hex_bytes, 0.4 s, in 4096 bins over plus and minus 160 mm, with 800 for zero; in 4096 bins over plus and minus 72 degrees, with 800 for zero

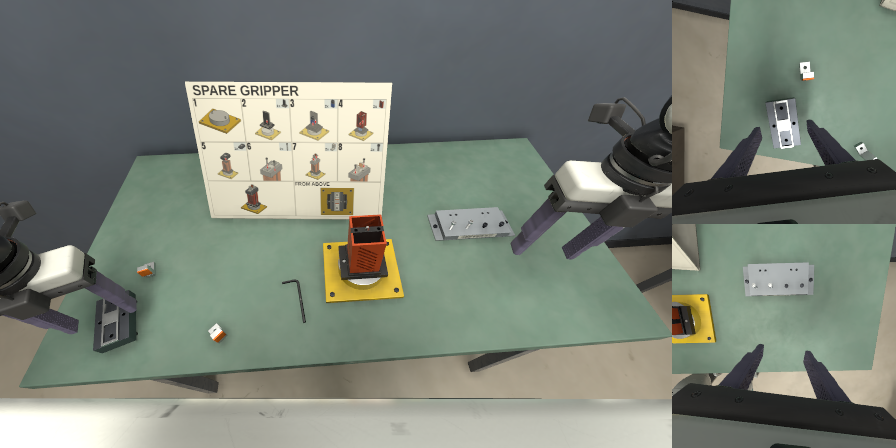R 348 401 239, 0 100 0, 100 0 -10, 74. L -418 496 158, 0 100 0, 92 0 40, 84. Base. Head 0 54. Camera 1357, 0 81 58, 100 0 0

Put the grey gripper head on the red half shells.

8008008008008008006B981780398C80080080058E800800800800800
